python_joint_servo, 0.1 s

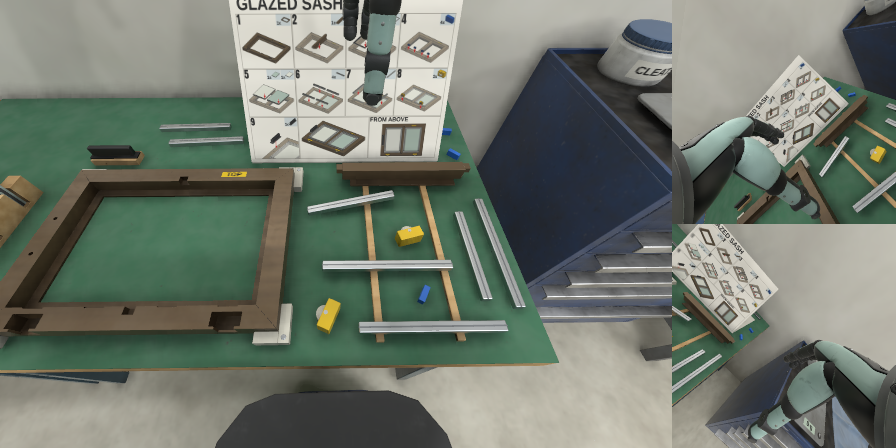R joints 159 11 97 113 37 109 54, 368 -422 346, 0 1 -100, 100 0 0, 81, tips 13 -10 103, 18 89 104, 3 89 105. L joints 149 45 -82 103 137 -108 125, 406 -38 334, 0 0 -100, -100 0 0, 81, tips 13 10 103, 18 -89 104, 3 -90 105. Torso joints 177. Base. Camera 185 -9 431, 56 -2 -83, -3 -100 0
right.servo_j([2.779, 0.193, 1.684, 1.975, 0.637, 1.903, 0.943])
right.gripper.move(0.081)
right.move_thumb(0.013, -0.010, 0.103)
right.move_index(0.018, 0.089, 0.104)
right.move_middle(0.003, 0.089, 0.105)
left.servo_j([2.597, 0.782, -1.424, 1.804, 2.397, -1.892, 2.187])
left.gripper.move(0.081)
left.move_thumb(0.013, 0.010, 0.103)
left.move_index(0.018, -0.089, 0.104)
left.move_middle(0.003, -0.090, 0.105)
torso.move(0.177)
base.move(0.000, 0.000, 0.000)

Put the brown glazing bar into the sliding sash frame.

right.servo_j([2.787, 0.168, 1.679, 1.988, 0.630, 1.906, 0.948])
left.servo_j([2.596, 0.807, -1.420, 1.828, 2.397, -1.889, 2.190])
base.move(0.005, -0.012, -0.013)
